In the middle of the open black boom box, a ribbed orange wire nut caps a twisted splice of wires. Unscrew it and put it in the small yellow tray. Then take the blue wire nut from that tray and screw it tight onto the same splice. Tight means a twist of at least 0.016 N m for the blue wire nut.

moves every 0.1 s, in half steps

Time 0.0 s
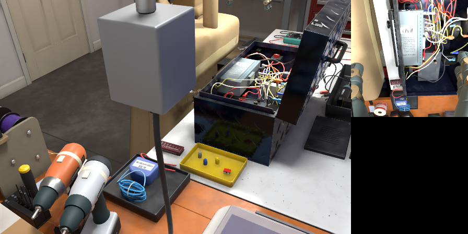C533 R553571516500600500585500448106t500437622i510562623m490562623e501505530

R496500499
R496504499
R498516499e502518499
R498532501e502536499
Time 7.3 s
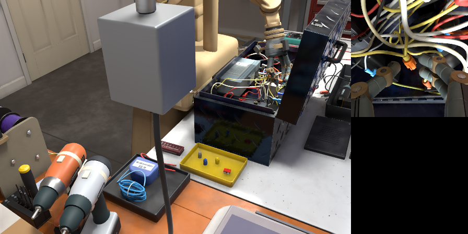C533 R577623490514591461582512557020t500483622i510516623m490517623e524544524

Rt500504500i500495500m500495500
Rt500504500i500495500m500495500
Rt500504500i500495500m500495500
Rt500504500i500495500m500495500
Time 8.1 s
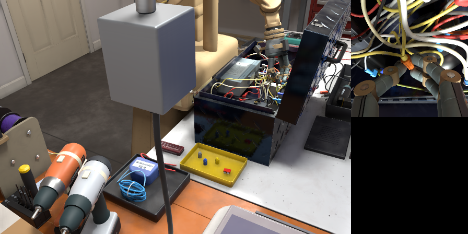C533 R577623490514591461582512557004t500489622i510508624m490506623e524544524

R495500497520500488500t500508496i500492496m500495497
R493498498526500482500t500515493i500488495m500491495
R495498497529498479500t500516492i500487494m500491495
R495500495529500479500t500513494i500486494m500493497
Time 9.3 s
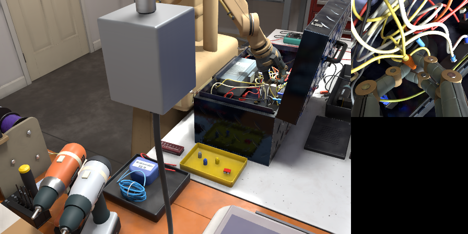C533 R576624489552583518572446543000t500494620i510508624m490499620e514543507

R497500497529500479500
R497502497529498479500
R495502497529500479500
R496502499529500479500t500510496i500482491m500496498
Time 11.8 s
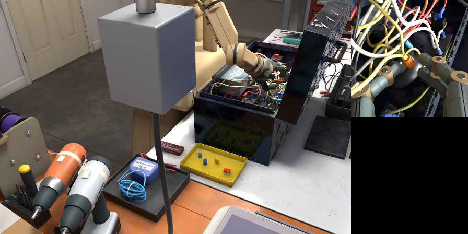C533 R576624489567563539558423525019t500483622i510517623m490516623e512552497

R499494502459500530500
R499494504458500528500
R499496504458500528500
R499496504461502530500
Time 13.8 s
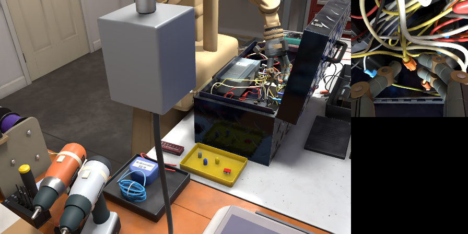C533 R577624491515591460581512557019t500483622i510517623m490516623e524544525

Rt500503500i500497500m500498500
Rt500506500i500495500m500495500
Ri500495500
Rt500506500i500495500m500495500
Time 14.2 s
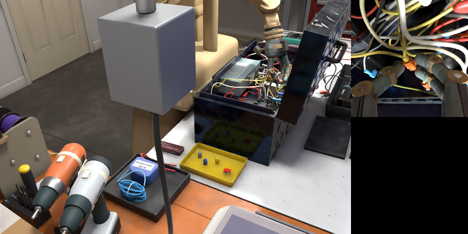C533 R577624491515591460581512557010t500488622i510512623m490512623e524544525

Rt500506500i500495500m500495500
Rt500505500i500495500m500495500
Rt500501500i500497500m500495500
Rt500502499i500498499m500499500
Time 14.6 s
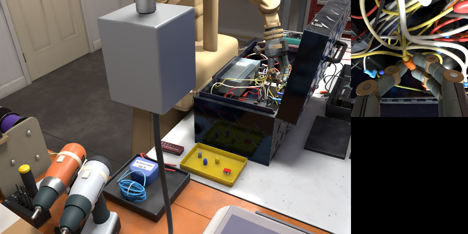C533 R577624491515591460581512557005t500490623i510510624m490508624e524544525

Rt500506497i500495498m500498499
Rt500508496m500498498
R496498499504500499500t500508497i500494498m500497498
R496500499514500492500
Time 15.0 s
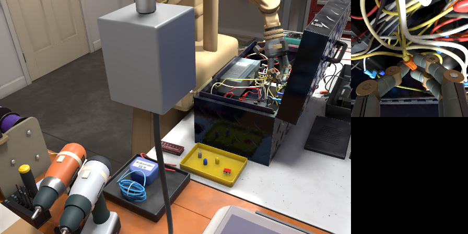C533 R577624491516591463581509557001t500493622i510510624m490507622e524543524

R495500497522500483500t500505498i500493497
R495498495528500480500
R495498495529498479500
R495500495529498479500
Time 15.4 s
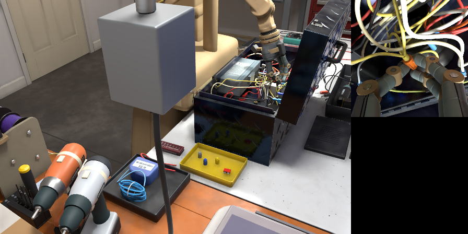C533 R576624490529594482581485557001t500493622i510510624m490507622e519541519

R495500495529500479500
R495500497529500479500
R495500497529500479500
R495500497529498479500
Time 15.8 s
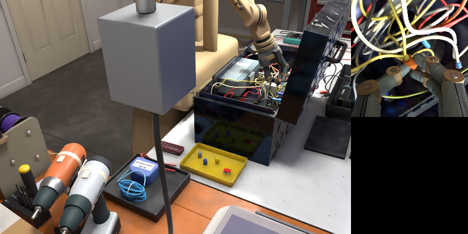C533 R576624490543590503577462551000t500493622i510510624m490507622e516540513

R497502497529498479500t500504499m500499500
R497502497529500479500t500503499m500500501
R497500497528500480500
R495502497528498480500
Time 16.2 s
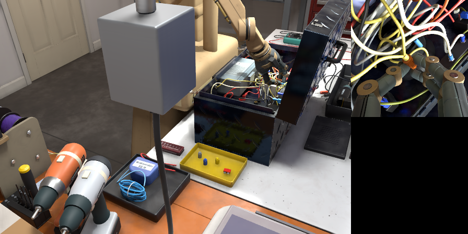C533 R576624490556580522569440541001t500493622i510510624m490507623e514544506

R495502497529498479500
R497502497529498479500
R497504497529500479500
R495504497529500479500
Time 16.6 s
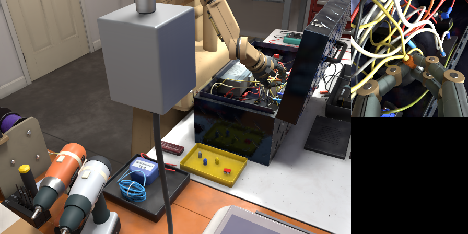C533 R576625489567564539559423525001t500493622i510510624m490507623e513551498

R496502499529500479500t500504498i500495498m500498499
R496502499528500480500
R498502499526500480500
R498502499517500487500
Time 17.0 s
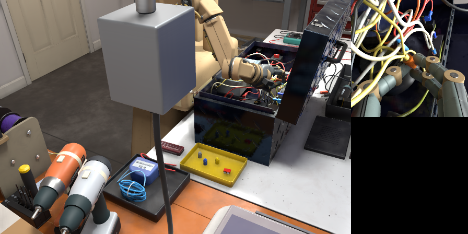C533 R576625489574545550547412509000t500493622i510510624m490506623e512560492

hold
hold
hold
Rt500500499i500498499m500502500
Rt500494500i500502499m500506500
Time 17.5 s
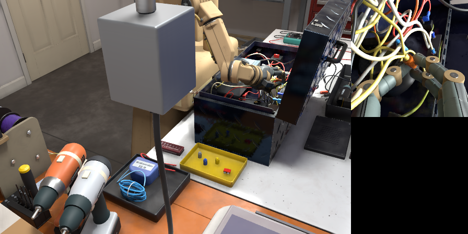C533 R576625489575543550546412508001t500493622i510510624m490506622e512562491

Rt500491501i500505500m500509501
Rt500491501i500506500m500509501
hold
Rt500497500i500502500m500503500
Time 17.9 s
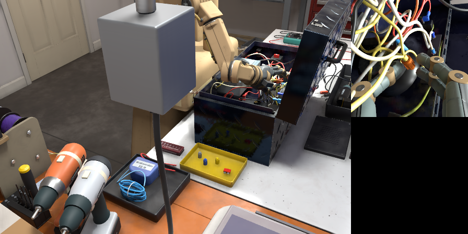C533 R576625489575543550546412508017t500484622i510515623m490515623e512562491

hold
R496498501497500503500
R496496501482500511500
R499496502467500522500
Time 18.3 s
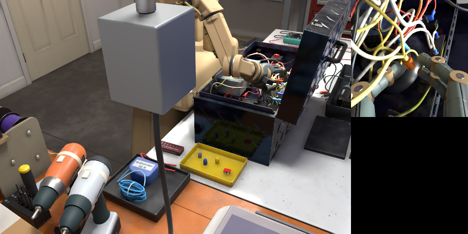C533 R576625489572552546551416516019t500483622i510516623m490516623e512559493

R499494502460500528500
R499494502459500530500
R499494504459502530500
R499494504458502528500
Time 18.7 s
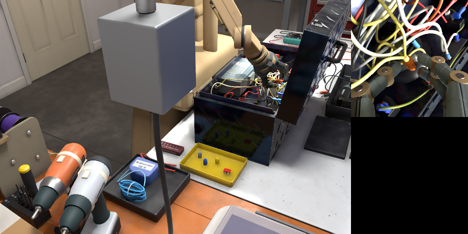C533 R576625490559576528566435537019t500483622i510516623m490516623e513546503

R499494504460500528500
R499496504460500528500
R499496504458502528500
R501496504458502528500
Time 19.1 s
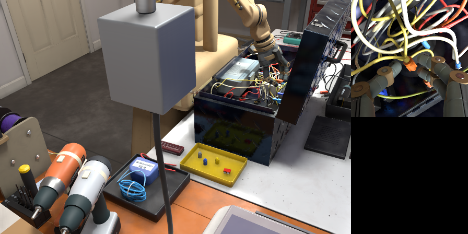C533 R576624490542591501577464553019t500483622i510516623m490516623e516540513

R501498504460502528500
R501498504459502530500
R499498502459502530500
R498498501460502526500
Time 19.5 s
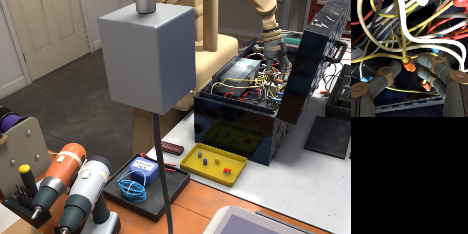C533 R577624491519593468581503558019t500483622i510516623m490516623e521542522

R500498500473502516500
hold
hold
hold
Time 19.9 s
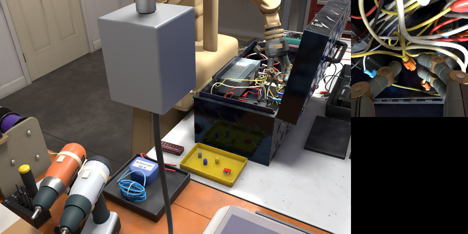C533 R577624491515591461582512557019t500483622i510516623m490516623e524544525

R496498499499496498500t500503500i500497500m500497500
R498498499499494498500t500505500i500494500m500495500
Rt500505500
Rt500505500i500494500m500495500
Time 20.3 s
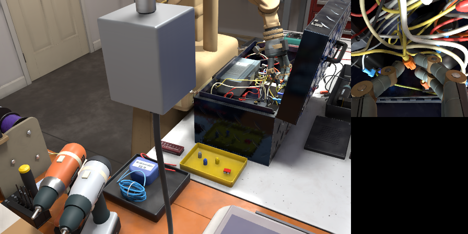C533 R577623491516590461580511559010t500487622i510511623m490512623e523543524

Rt500505500i500494500m500495500
Rt500505500i500494500m500495500
Rt500501500i500499500m500495500
R496500499501500498500i500499499m500495500
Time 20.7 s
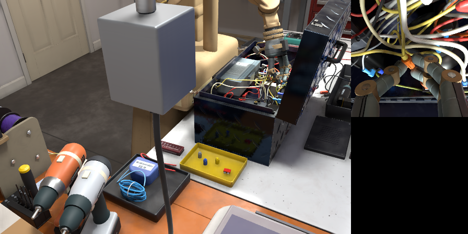C533 R577624491516591461580511559005t500490623i510509625m490507623e523543524

R496500499512500492500t500504498i500495498m500499499
R495500497525498485500t500508497i500492497m500497498
R495498495530498481500t500507498i500494498m500499499
R495498495529500479500t500505498i500494498
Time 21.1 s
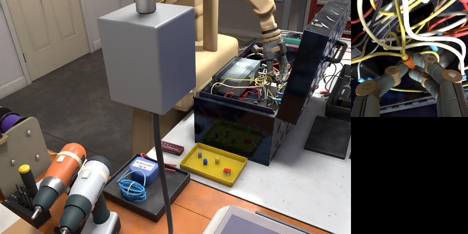C533 R577624490527594478580491560001t500492622i510509624m490505622e520541521

R495500495529500479500i500493498
R495500495530500481500
R495500495530500481500i500492497
R495500497529498479500
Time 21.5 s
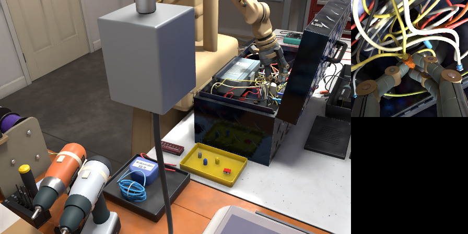C533 R576624490538592496578470556001t500492622i510509625m490505622e516540514

R497500497529498479500
R497502497529498479500
R495502497529498479500
R495502497529498479500
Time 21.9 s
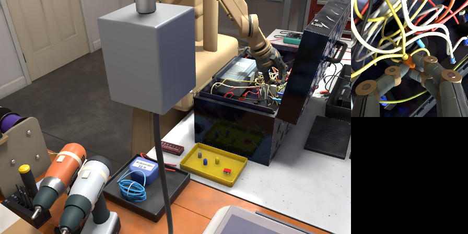C533 R576624490553583519570445546000t500492622i510509624m490505622e514543507

R497502497529500479500m500499499
R497502497530500481500
R496502499528498482500
R496502499528498480500
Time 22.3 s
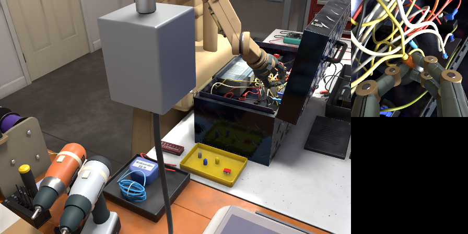C533 R576624489564568536560427532000t500492622i510509624m490504622e513549500

R497502497529500479500
R497502497529500479500t500505498
R496502499529498479500
R496504499528498482500
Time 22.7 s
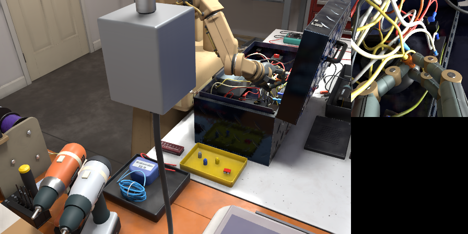C533 R576625489572548550548413514000t500492622i510509624m490504621e512559493

R498502499518500489500
hold
hold
hold
Rt500503498i500494497m500501500
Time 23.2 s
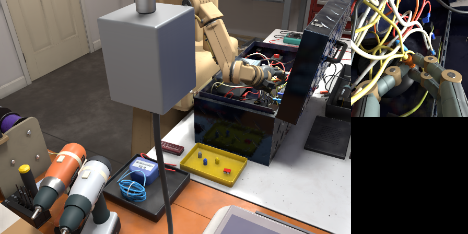C533 R576625489573543552545411509000t500492622i510509624m490504621e512563491

Rt500498500i500499498m500506501
Rt500493501i500505499m500510502
Rt500491501i500507499m500511502
Rt500492500i500507499m500508501
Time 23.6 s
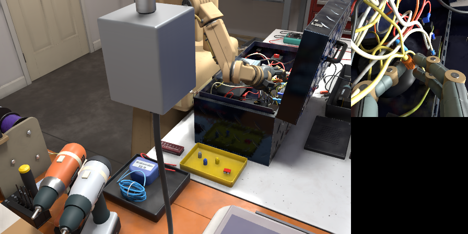C533 R576625489573543552546411509010t500487622i510512623m490511623e512563491

hold
Rt500498500i500502500
hold
R498498501491500505500
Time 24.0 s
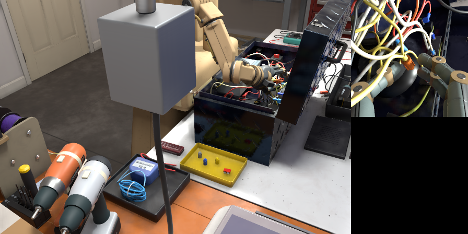C533 R576625489573543552546411510019t500483622i510516623m490516623e512563491

R498496501474500518500
R499494502461502525500
R499494504458502528500
R499494504458500528500
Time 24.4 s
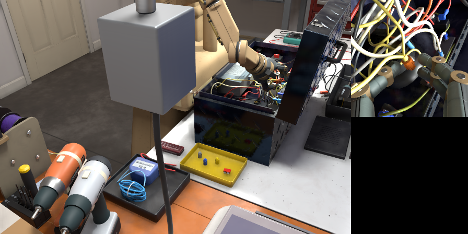C533 R576625489565566538559425530020t500483622i510516623m490516623e513551498

R499494504458500528500
R499496502458502528500
R499496502458502528500
R499496504458502526500
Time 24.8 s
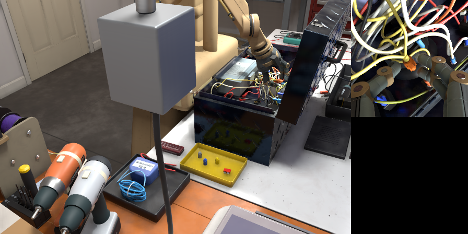C533 R576624490548587512573452549020t500483622i510516623m490516623e515542509

R499496504458500526500
R500496506458500528500
R501496504458502528500
R501498504458504526500
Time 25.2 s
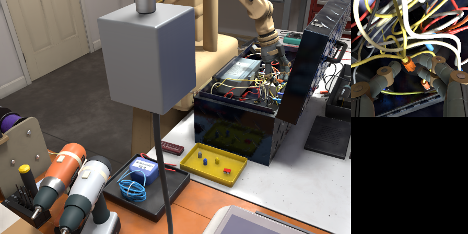C533 R577624491530594483579486560020t500483622i510516623m490516623e519540518

R499500502458504526500
R498498501466502520500
R499496498482500509500
hold
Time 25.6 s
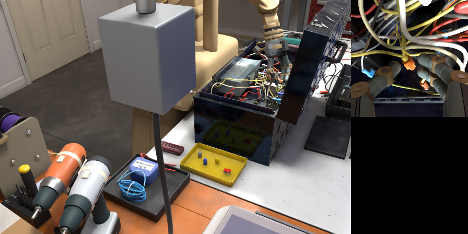C533 R577623491517590461580511559020t500483622i510516623m490516623e523543524

hold
R496500499
Rt500505500i500495500m500495500
R496500499
R496500499499498498500t500505500m500495500
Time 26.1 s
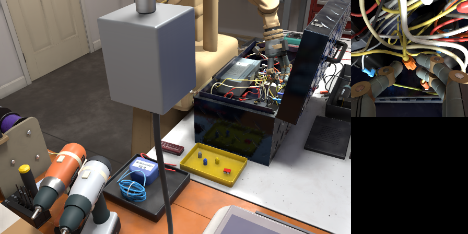C533 R577624491517590460580511559014t500486622i510513623m490513623e523543524

Rt500505500i500495500m500494500
Rt500505500i500495500m500495500
Rt500505500i500495500m500494500
Rt500501500i500499500m500494500
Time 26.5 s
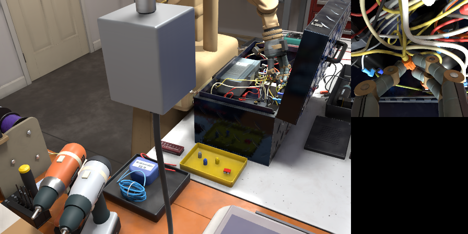C533 R577624491518590460579511560005t500490623i510510624m490508624e523543524

Rt500503499i500498499m500498499
R496500499507500496500t500506497i500495498m500497498
R496500499520500488500m500499498
R495500497528498482500m500498499
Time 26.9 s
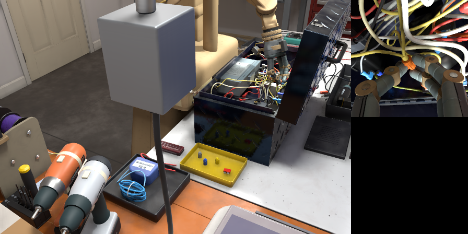C533 R577624491521592466580504560002t500491622i510509623m490506623e522542523

R495500495530498481500i500495498
R495500495530500481500i500494498
R495500495530500481500
R495500497529498479500
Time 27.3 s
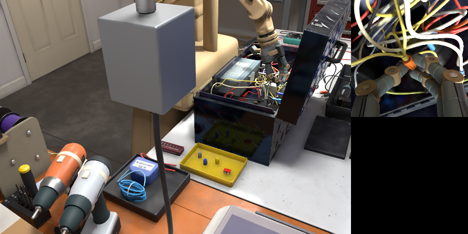C533 R576624490534593488578479559002t500492622i510509623m490506623e518540517

R495500497529498479500
R496500495530498481500
R497500497530498481500
R497500497529498479500
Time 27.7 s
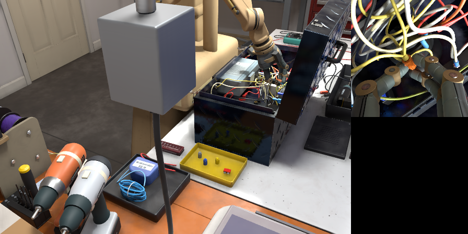C533 R576624490547588509573456552002t500492622i510509624m490505623e515542510

R497500497529498479500
R495502497529498479500
R496502499530500481500
R496502499530500481500
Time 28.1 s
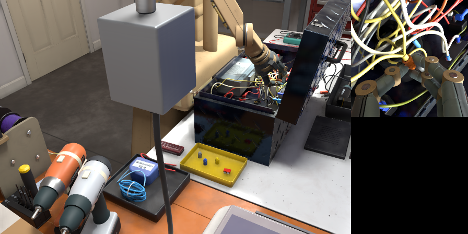C533 R576624490559576528565435540001t500492622i510509624m490505623e513547502

R497502497529498479500
R497504497529498479500
R495504497530498481500
R496502499530498481500t500504499i500496498m500498499
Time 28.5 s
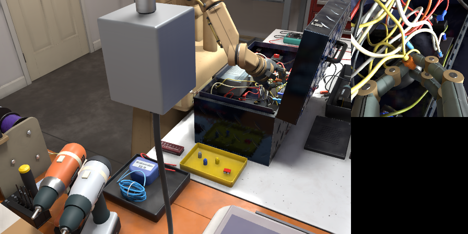C533 R576625489568558544553419524001t500492622i510509624m490505623e513555495

R498502499529500479500
R498504499523500485500
R496502499510500493500
hold
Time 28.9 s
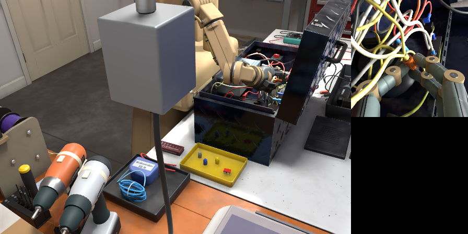C533 R576625489573543553545411510000t500493622i510510623m490504622e512563491

hold
R498498501
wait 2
Rm500499500
Rt500500499i500498499m500502500
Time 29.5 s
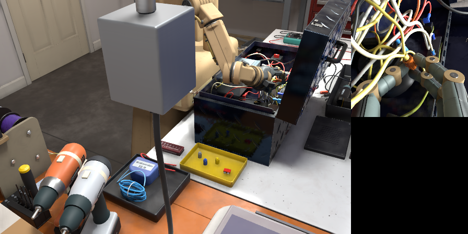C533 R576625489573543553545411510000t500493622i510510623m490504622e512563491

Rt500495500i500503500m500507501
Rt500491500i500506500m500511501
Rt500491501i500506500m500511501
Rm500507500
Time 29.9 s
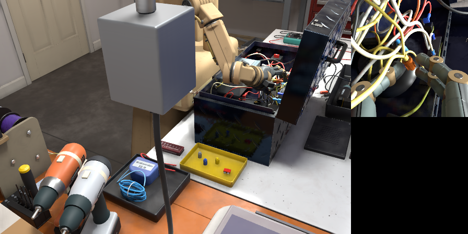C533 R576625489573543553545411510016t500485622i510515623m490514623e512563491

Rt500497500i500502500m500503500
Rt500499500
R498498501496500501500
R498496501482500511500
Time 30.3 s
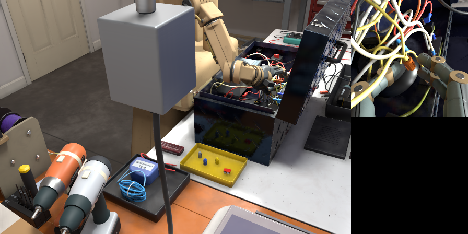C533 R576625489573546551546412513019t500483622i510516623m490516623e512563491

R499496502467502522500
R499494502460502526500
R499494502458502528500
R499494504458502528500
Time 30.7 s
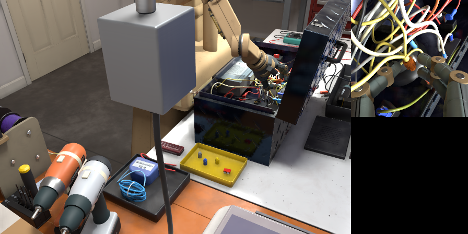C533 R576625489562572532562431536019t500483622i510516623m490516623e513550499

R499494504458502528500
R497496505458500528500
R499496502458500526500
R499496504458502526500
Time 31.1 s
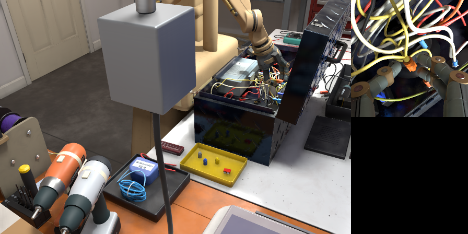C533 R576624490545589505574460554019t500483622i510516623m490516623e515542510

R500496506458502528500
R502496506458502528500
R501498502458502526500
R499500502458504526500
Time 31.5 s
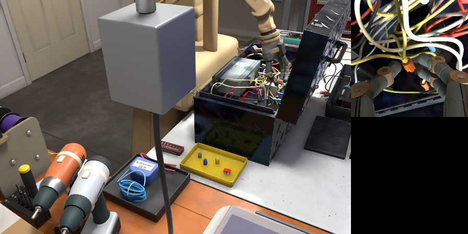C533 R577624491529594479579490561019t500483622i510516623m490516623e519541519

R499498502459504524500
R499496498473502514500
hold
hold
